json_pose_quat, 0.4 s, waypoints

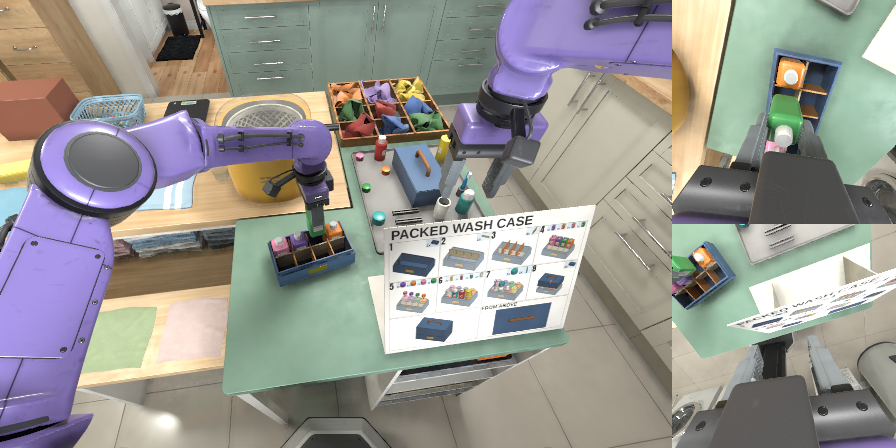R 450 -198 382, 0 0 -100, 0 -100 0, 56. L 591 52 149, 0 0 -100, -94 -35 0, 38. Base. Head 0 52. Camera 126 0 706, 62 0 -79, 0 -100 0
{"right": {"position": [0.450, -0.198, 0.382], "rotation": [0.000, -1.000, 0.001, 0.002], "gripper": 0.056}, "left": {"position": [0.591, 0.052, 0.149], "rotation": [0.002, 0.822, -0.570, 0.001], "gripper": 0.038}, "base": [0.000, 0.000, 0.000], "head": [0.000, 0.907]}

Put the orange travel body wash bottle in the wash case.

{"left": {"position": [0.590, 0.052, 0.137], "gripper": 0.028}, "head": [0.002, 0.908]}
